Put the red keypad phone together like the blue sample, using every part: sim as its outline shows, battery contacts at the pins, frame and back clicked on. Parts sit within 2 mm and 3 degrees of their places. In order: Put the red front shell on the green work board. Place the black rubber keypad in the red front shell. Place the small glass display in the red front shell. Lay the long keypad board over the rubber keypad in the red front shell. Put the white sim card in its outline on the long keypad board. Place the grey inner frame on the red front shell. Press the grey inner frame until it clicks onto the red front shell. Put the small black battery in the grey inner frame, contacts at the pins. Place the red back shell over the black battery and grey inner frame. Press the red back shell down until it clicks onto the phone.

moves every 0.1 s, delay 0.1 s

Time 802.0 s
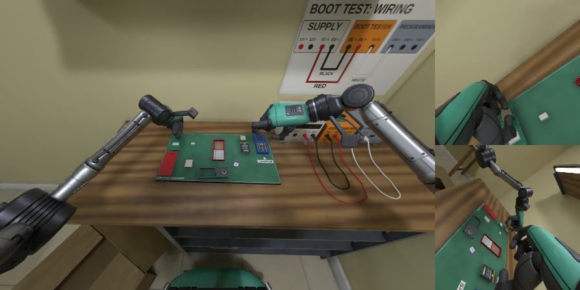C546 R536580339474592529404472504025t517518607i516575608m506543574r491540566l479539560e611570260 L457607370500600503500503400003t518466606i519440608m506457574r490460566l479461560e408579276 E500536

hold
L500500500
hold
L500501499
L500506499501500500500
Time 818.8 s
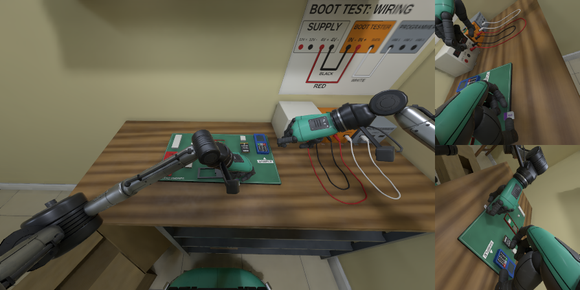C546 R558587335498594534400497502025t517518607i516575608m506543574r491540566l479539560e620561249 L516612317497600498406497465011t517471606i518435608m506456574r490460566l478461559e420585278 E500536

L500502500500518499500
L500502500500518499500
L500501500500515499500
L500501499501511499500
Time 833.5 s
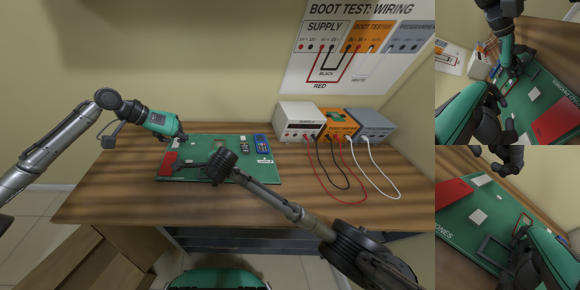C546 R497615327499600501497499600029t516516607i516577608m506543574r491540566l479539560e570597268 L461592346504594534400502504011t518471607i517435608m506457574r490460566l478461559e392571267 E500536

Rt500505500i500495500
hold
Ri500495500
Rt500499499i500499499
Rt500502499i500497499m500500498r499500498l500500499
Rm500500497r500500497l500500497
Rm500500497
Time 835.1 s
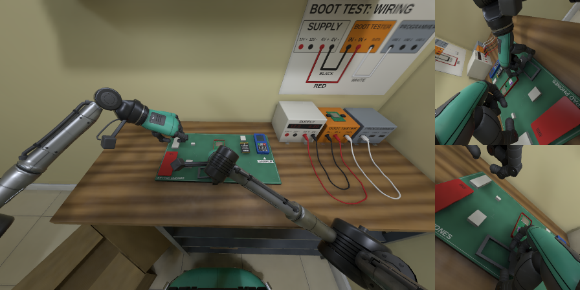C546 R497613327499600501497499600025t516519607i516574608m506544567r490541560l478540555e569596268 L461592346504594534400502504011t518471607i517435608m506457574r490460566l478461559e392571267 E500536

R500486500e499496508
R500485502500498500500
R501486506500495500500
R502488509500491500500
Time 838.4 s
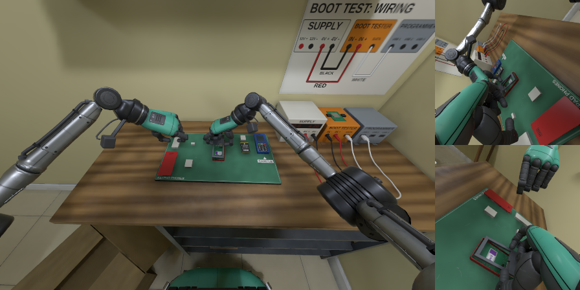C546 R500609356492600499400492504024t516519607i516574608m506544567r490541560l478540554e569576289 L461592345504594534400502504011t518471607i517435608m506457574r490460566l478461559e392571267 E500536

R500501499
R500501498499500500500
R500502498498500501500
R500505500496500501500
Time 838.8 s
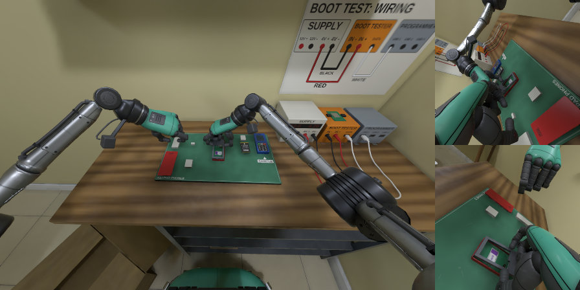C546 R500609355492600498400492504024t516519607i516574608m506544567r490541560l478540554e569576288 L461592345504594534400502504011t518471607i517435608m506457574r490460566l478461559e392571267 E500536

R501507501495501500500
R502505501496501499500
R503502500
R501501500500500496500
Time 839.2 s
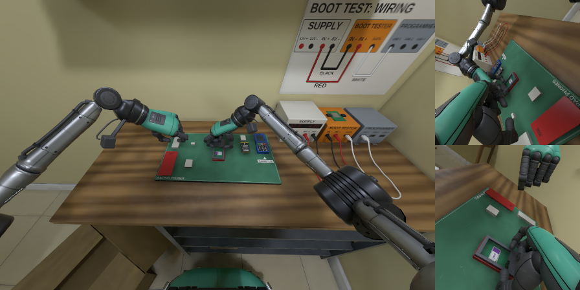C546 R501611356492599492400493505024t516519607i516574608m506544567r490541560l478540554e568576289 L461592345504594534400502504011t518471607i517435608m506457574r490460566l478461559e392571267 E500536

R500501500500500493500
hold
hold
R500500500
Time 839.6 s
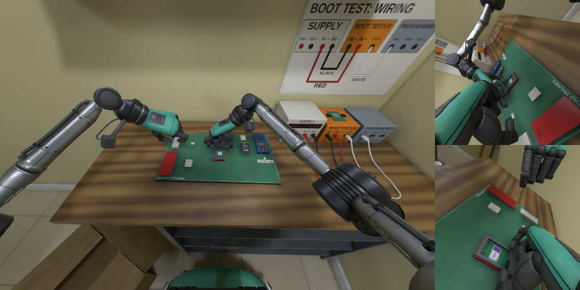C546 R501612356498600492400499505024t516519607i516574608m506544567r490541560l478540554e567574290 L461592345504594534400502504011t518471607i517435608m506457574r490460566l478461559e392571267 E500536

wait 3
Rt500501500i500499500
Rt500499500i500501500
R500499500t498498500i500502500
R500497500i500503500
R500495500t500498501i499504500m500500502r500500502l500500502
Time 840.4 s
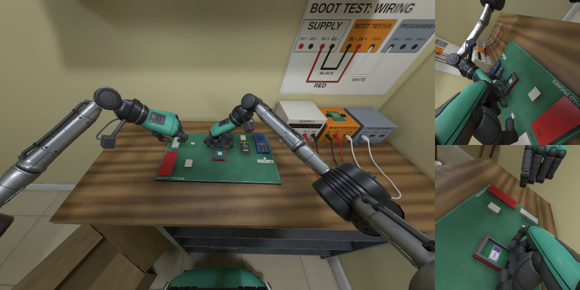C546 R501612356498600492400499505026t515518607i516575608m506544567r490541560l478540554e567574290 L461592345504594534400502504011t518471607i517435608m506457574r490460566l478461559e392571267 E500536

R500493500t501498500m500499505r500499503l501499502
R500491499m500499505r500498503l501499504
R500493499m500500504r500499503
hold
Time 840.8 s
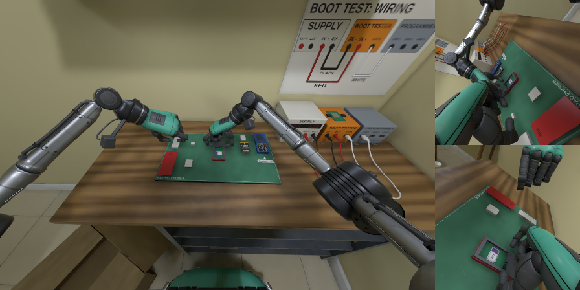C546 R501609356498600493400498505030t516516607i516578608m506543572r490540563l479539558e567573291 L461592345504594534400502504011t518471607i517435608m506457574r490460566l478461559e392571267 E500536

Rm500500502r500500502l500500501
Rl500500501
R502500500501500499500
R508499502506500496500
R515498504512500492500
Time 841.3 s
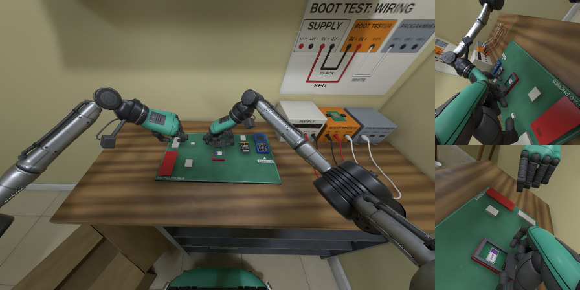C546 R502609356499600494400500505030t516516607i516578608m506543574r490540566l478539559e568574290 L461592345504594534400502504011t518471607i517435608m506457574r490460566l478461559e392571267 E500536

R518498504514500490500
R516500504513500491500
R510503502
R504506501503500498500
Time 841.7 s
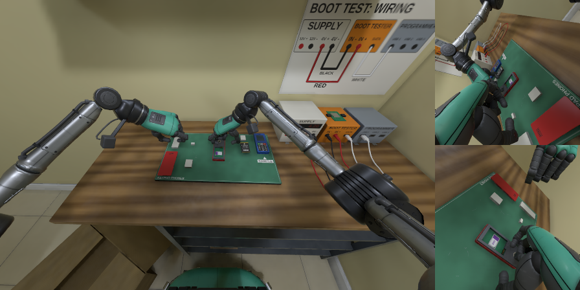C546 R509609358512599512401511506030t516516607i516578608m506543574r490540566l478539560e574574288 L461592345504594534400502504011t518471607i517435608m506457574r490460566l478461559e392571267 E500536

R500506500
R500506500
R500505500
R500505499
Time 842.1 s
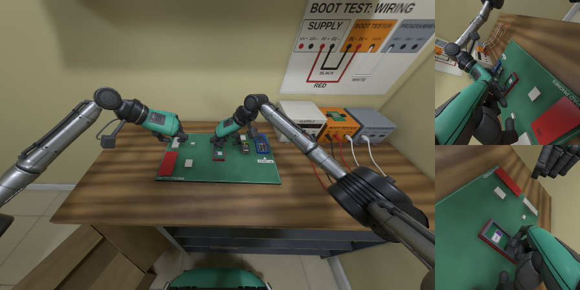C546 R509611359512598513401512506030t516516607i516578607m506543574r490540566l478539560e575575288 L461592345504594534400502504011t518471607i517435608m506457574r490460566l478461559e392571267 E500536

hold
Ri500501501
R501499500
R501495499
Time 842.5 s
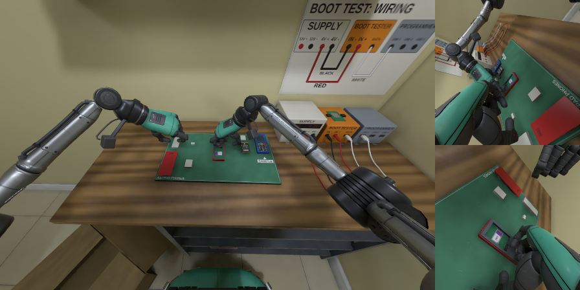C546 R509611359512598513401511506029t516516607i516577607m506543574r490540566l478539560e575575288 L461592345504594534400502504011t518471607i517435608m506457574r490460566l478461559e392571267 E500536

R501493500
R500493500
R500496500
hold
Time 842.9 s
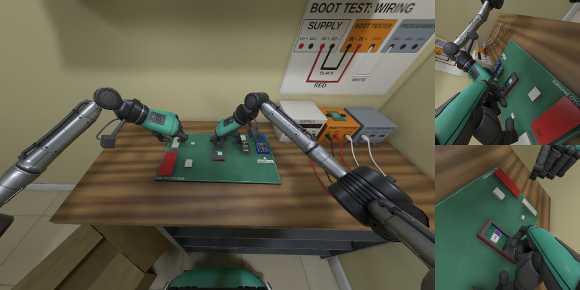C546 R509609358512598513401512506030t516516607i516578608m506543574r490540566l478539560e575574288 L461592345504594534400502504011t518471607i517435608m506457574r490460566l478461559e392571267 E500536

R500499500
hold
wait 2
R508490499501499502500t501503500i500499500
R519481499502498504500t500504499i500496499m500500499l501500499
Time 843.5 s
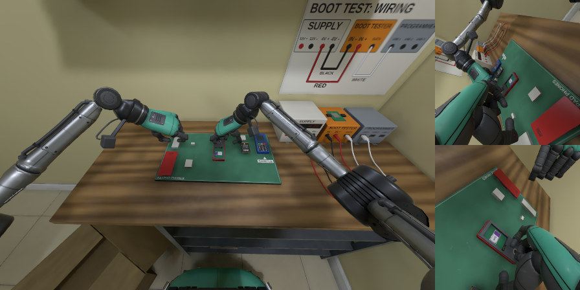C546 R510607358512598514401511506029t516516607i516578608m506543574r490540566l478539560e576574288 L461592345504594534400503504011t518471607i517435608m506457574r490460566l478461559e392571266 E500536

R535483497504496506500t500502500i500498500m500501500l501500500e530498488
R545494496504495507500t500502499i500497499m500501500
R539507496503495506500t501506499i501494499m500500498r500501498l500501498
R524516498502497504500t500501500i500498500m500499500r500501500l500501500
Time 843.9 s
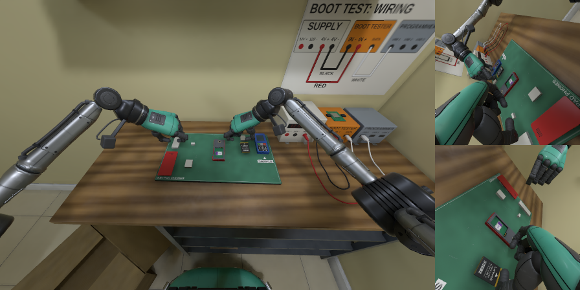C546 R525604358502598520400502500023t516520606i517574607m506544574r490540565l479539559e588575282 L461592346504594534400502504011t518471607i517435608m506457574r490460566l478461559e391571267 E500536

R510513499501498502500i500501501r500500501l500500501
R503505500t500497501
R500500500t500498500
hold
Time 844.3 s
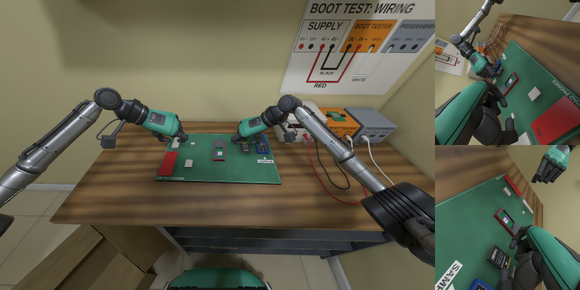C546 R527607357500598520400500498024t516520606i517574608m506543574r490540566l479539560e589576279 L461592345504594534400503504011t518471607i517435608m506457574r490460566l478461559e392571267 E500536

R500501500
R500506500
R500511500500500499500
R500511499
R500508499
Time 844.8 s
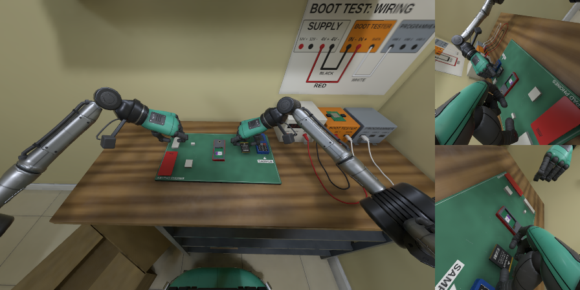C546 R527611357501598520400501498024t516519606i517574608m506543574r490540566l479539560e589577279 L461592345504594534400502504011t518471607i517435608m506457574r490460566l478461559e392571267 E500536

hold
R500501500
hold
hold
Rt501504500i501495500
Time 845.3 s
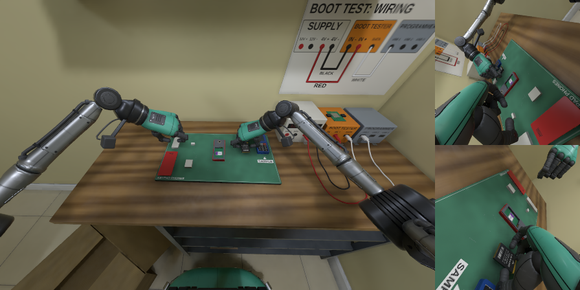C546 R527612357501598520400501498024t516519606i517574608m506543574r490540566l479539560e589577279 L461592345504594534400502504011t518471607i517435608m506457574r490460566l478461559e392571267 E500536

hold
Ri500495500
Rt500502500i500495500
Rt500503500i500495500
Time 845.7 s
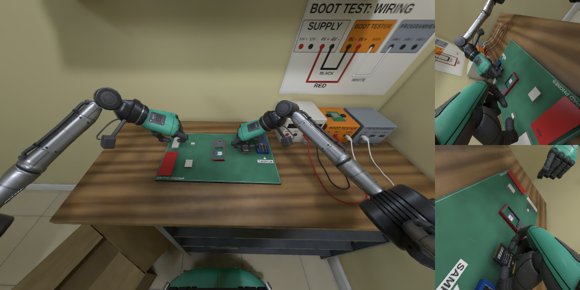C546 R527612357501598520400501498018t517523606i517569608m506543574r490540566l479539560e589577279 L461592345504594534400502504011t518471607i517435608m506457574r490460566l478461559e392571267 E500536

Rt499499500i500499499
Rt500502499i501498498m500500498r500500498l500500498
Rm500500497r500500497l501500497
Rt501504499i501496499m500500497
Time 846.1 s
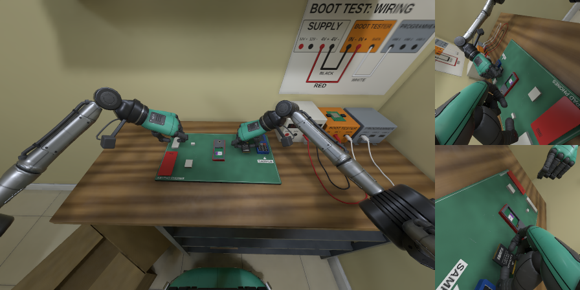C546 R527612357501598520400501498017t517523606i518568607m506543572r490540564l479539558e589577279 L461592345504594534400502504011t518471607i517435608m506457574r490460566l478461559e392571267 E500536

Rm500500497r500500497l501501497
Rm500500497r500500497
Rm500500497l500500498
Rm500500497r500501497l500500498
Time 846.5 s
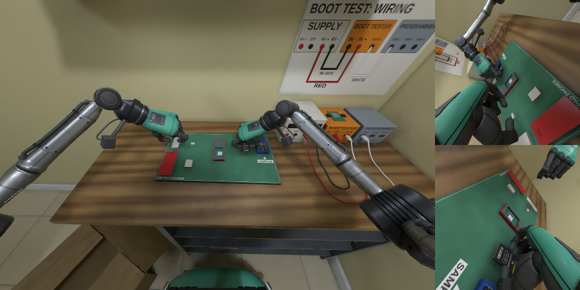C546 R527612357501598520400501498017t517524606i518569608m506543568r490540561l479540555e589577279 L461592345504594534400502504011t518471607i517435608m506457574r490460566l478461559e392571267 E500536

hold
R500498500
R500495500t500502499m500501499r500501499l500501499
R500492500
R496488499
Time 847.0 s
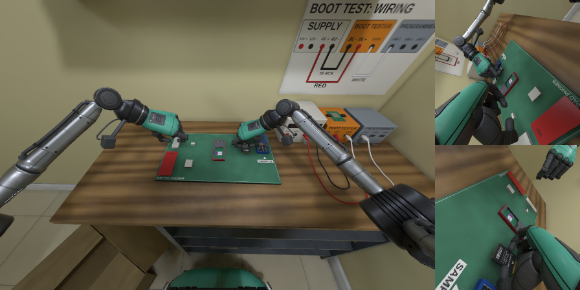C546 R527610357501598520400501498017t517524607i518568608m506544566r490541559l478541553e589577279 L461592345504594534400502504011t518471607i517435608m506457574r490460566l478461559e392571267 E500536

R488483497
R476482494500501502500
R464484491500502503500
R456489489500503503500
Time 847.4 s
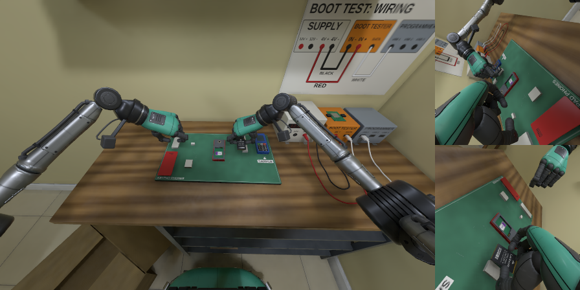C546 R516603354498598520400498500017t517524607i518568608m506544566r490542559l478541553e586577281 L461592345504594534400502504011t518471607i517435608m506457574r490460566l478461559e392571267 E500536

R453494489500503503500
R459502490500502503500
R472510493500501503500
R485511496
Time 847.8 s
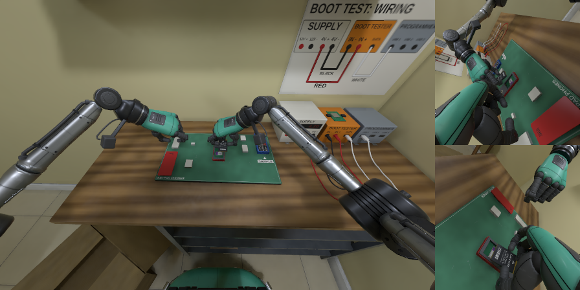C546 R502604351496598520400495503017t517524607i518568608m506544566r490542559l478541553e580579282 L461592345504594534400502504011t518471607i517435608m506457574r490460566l478461559e392571267 E500536

R494506498
hold
hold
hold
R501505500498500501500
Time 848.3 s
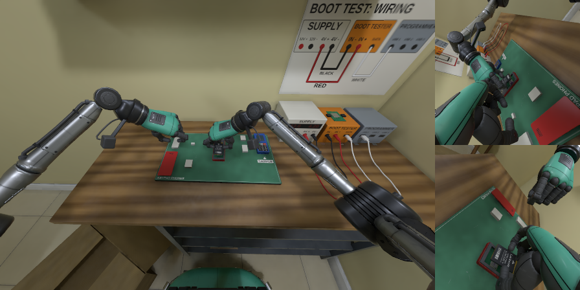C546 R500606351495598520400494503017t517524607i518568608m506544566r490542559l478541553e579580282 L461592345504594534400502504011t518471607i517435608m506457574r490460566l478461559e392571267 E500536

R501511500496500502500
R500510500
R500505500
R501502500499500499500
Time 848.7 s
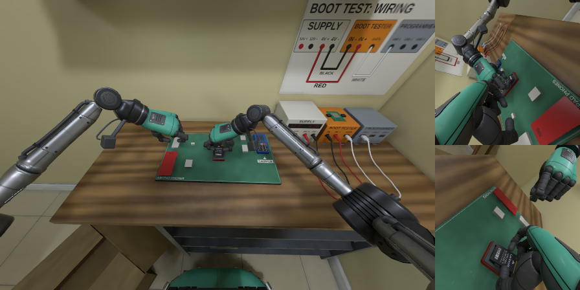C546 R500610351493598517400493503017t517524607i518568608m506544566r490542559l478541553e578581282 L461592345504594534400502504011t518471607i517435608m506457574r490460566l478461559e392571267 E500536

R502501500498500498500
R501501500497501495500
R500503500497501493500
R500504499497501494500
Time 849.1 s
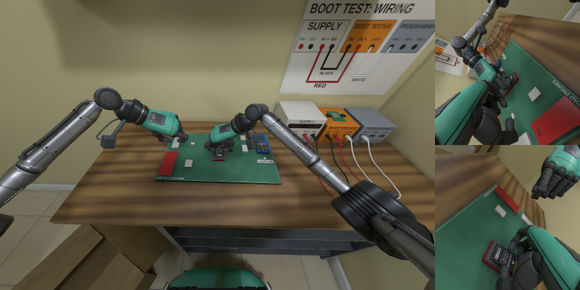C546 R501611351499599513400499504017t517524607i518568608m506544566r490542559l478541553e576580283 L461592345504594534400502504011t518471607i517435608m506457574r490460566l478461559e392571267 E500536

R500502498
R500501498499500500500
hold
hold
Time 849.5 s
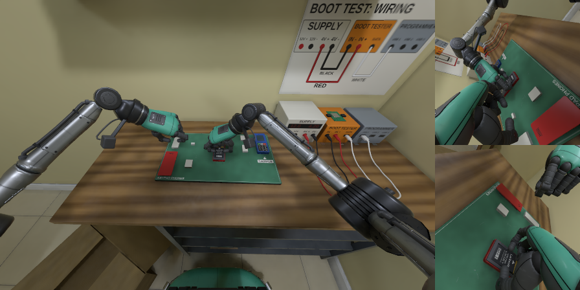C546 R501611350501599511400501504017t517524607i518568608m506544566r490542559l478541553e576579284 L461592345504594534400502504011t518471607i517435608m506457574r490460566l478461559e392571267 E500536

Rt500502499i500497499 L498502498t500503500i500497500
Rt500501500i500499500 L495505496499500500500t499509500i499492500
Rt500499500i500501500 L494507495497500500500t498511501i498488499
Rt500498500 L494508495494500501500t498509501
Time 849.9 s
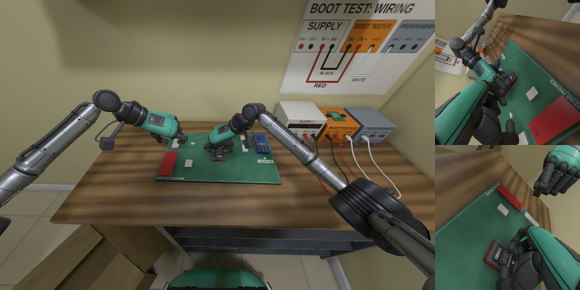C546 R501611350501599511400501504017t517524607i517569608m506544566r490542559l478541553e576580284 L460594344504594533400503504022t517479607i516427608m506457574r490460566l478461559e391571265 E500536

R500498500t500497500i500503500 L494508495493500501500
R500496500t499496500i499506500m500500503r500500502l500499502 L494507495493500501500i500498500
R500492500m500500506r500500504l500499504 L494508495493499501500t500501499
R501489499m500500506 L494508496494499501500
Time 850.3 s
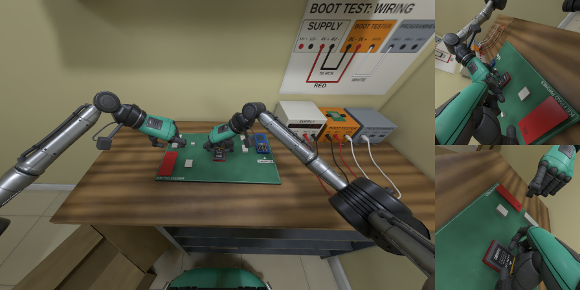C546 R501610350501599511400501504024t517520607i517574608m506544569r490541560l478540555e576579284 L457598342502597523400502503029t516483607i516422607m506457574r490460566l478461559e391571265 E500536

R506482499501500500500m500500505r500501503l501499504 L494509496494500501500
R513476498502500500500r500500502 L495509496493500501500
R527473495505500501500r500500502 L496509496493500501500
R539475492508499501500m500500501l500500501 L496509497493500501500
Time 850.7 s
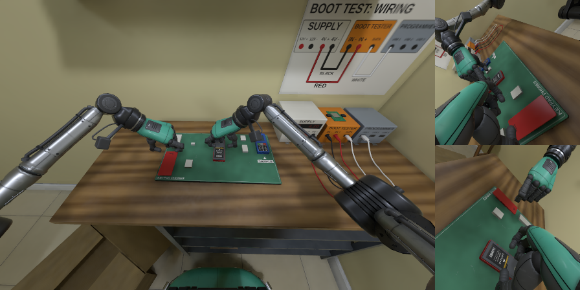C546 R509600349500599517400500504025t516519607i517575608m506544574r490542564l479539559e581577283 L455602340501599513400501503029t516484607i516422607m506457574r490460566l478461559e392571266 E500536

R548479489509499501500r500499501e542494478 L496510497494500501500
R550483489508499501500 L497510498494499501500
R551487489508500501500r500499501 L497510498493499501500
R550490489508499501500 L497511499494500501500
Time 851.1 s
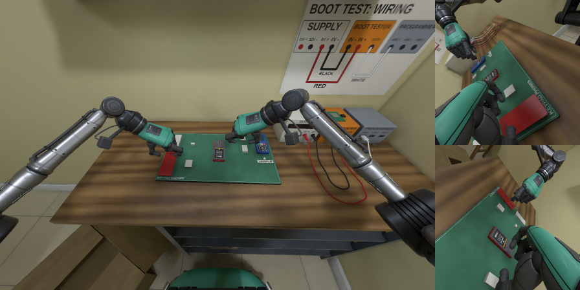C546 R526594345499596528400498503025t516519607i517575608m506544574r490541565l479539559e598575273 L453606339500600504400500502029t516484607i516422607m506457574r490460566l478461559e393572267 E500536

R542493491506499501500 L498510499496500501500
R530495494 L499508499
R515498497501500500500 L500505500
R505500499
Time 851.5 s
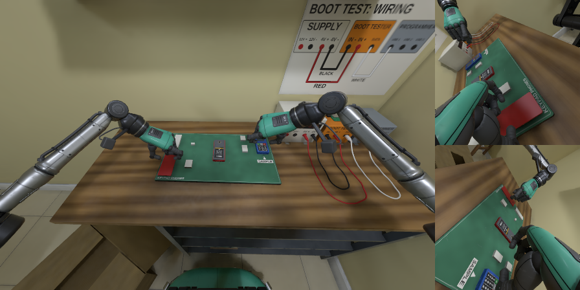C546 R539591343498594534400497502025t516519607i517575608m506544574r490540566l479539559e607573264 L453610338499600501400499502029t516484607i516422607m506457574r490460566l478461559e394573268 E500536

R501500500
hold
hold
hold
L499506499500500499500
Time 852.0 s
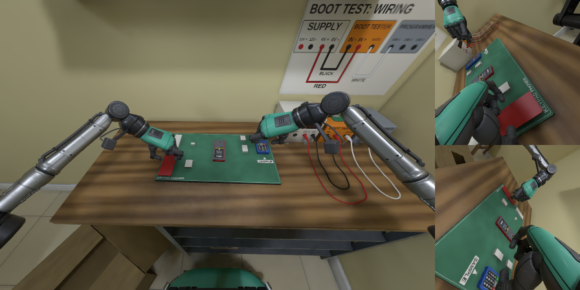C546 R540591343498594534400497502025t516519607i517575608m506544574r490540566l479539559e608573264 L453610338499600501400499502029t516484607i516422607m506457574r490460566l478461559e394573268 E500536

L499512499
L499513500499500499500
L500508500
L500504500
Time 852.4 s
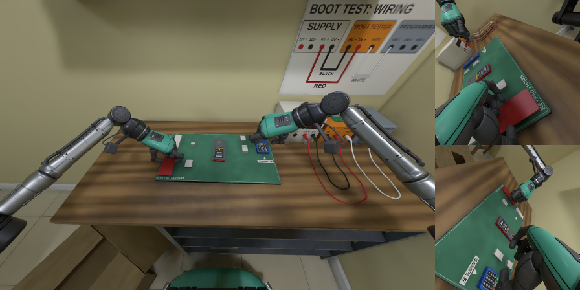C546 R540591343498594534400497502025t516519607i517575608m506544574r490540566l479539559e608573264 L452614338501600500400501502029t516484607i516422607m506457574r490460566l478461559e394574267 E500536

hold
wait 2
Lt501495499i500505500
hold
Lt501495500i501505500
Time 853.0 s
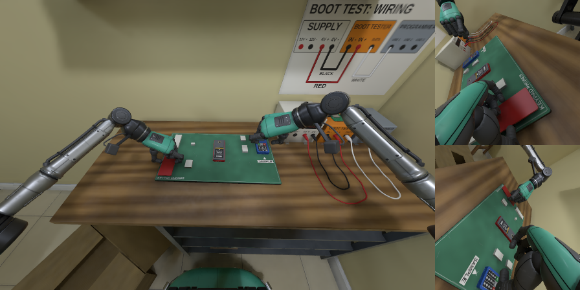C546 R540591343498594534400497502025t516519607i517575608m506544574r490540566l479539559e608573264 L452615338501600500400501502026t516481606i516424608m506457574r490460566l478461559e394574267 E500536

Lt500499500i500501500
Li500502499m500500498r500500498l501500498
Lm500500497r500500497
Lt500497499m500500497l501500497
Lm500500497r500500497
hold
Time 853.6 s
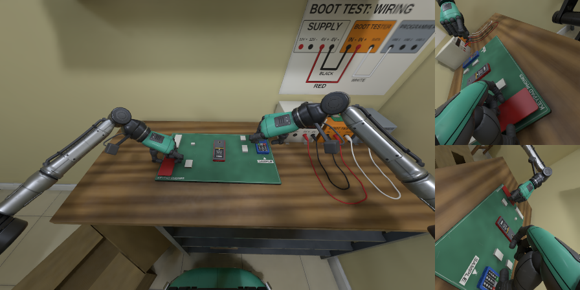C546 R540591343498594534400497502025t516519607i517575608m506544574r490540566l479539559e608573264 L452615338500600500400500502026t516481606i516424607m506457570r490460562l479461556e394574267 E500536

Lt500498500m500500498r500499498l500499499
hold
L500499500
L500498500
L500495500
L500492500
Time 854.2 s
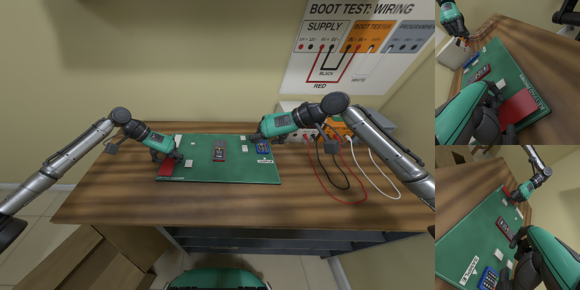C546 R540591343498594534400497502025t516519607i517575608m506544574r490540566l479539559e608573264 L452614338500600500400500502026t516481607i516424607m506457569r490459561l479460555e394574267 E500536

L505489501
L514486504
L526485509e513497518
L538487513500500502500
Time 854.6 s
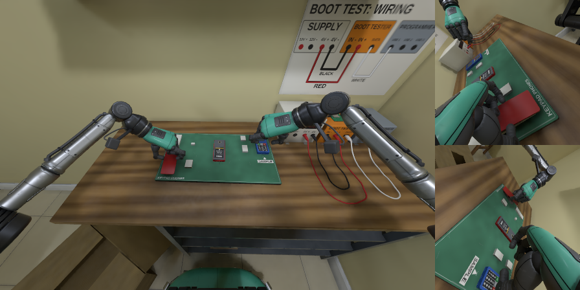C546 R540591343498594534400497502025t516519607i517575608m506544574r490540566l479539559e608573264 L458609340501600500400501502026t516481607i516424607m506457569r490459561l479460555e397573271 E500536

L545490515499500502500
L548493516499500502500
L548495517500500502500
L548497516500500502500
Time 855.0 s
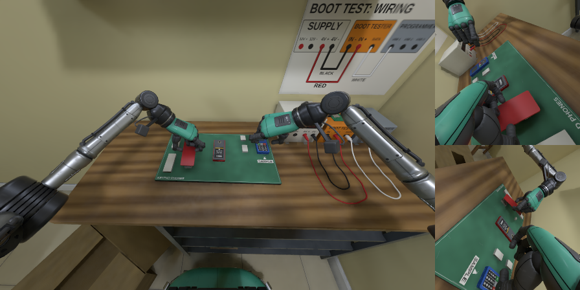C546 R540591343498594534400497502025t516519607i517575608m506544574r490540566l479539559e608573264 L477606347497600498400497502026t516481607i516424607m506457569r490459561l479460555e411572283 E500536

L548499516500500502500
L548503516500500502500
L542507514
L530510510501500501500
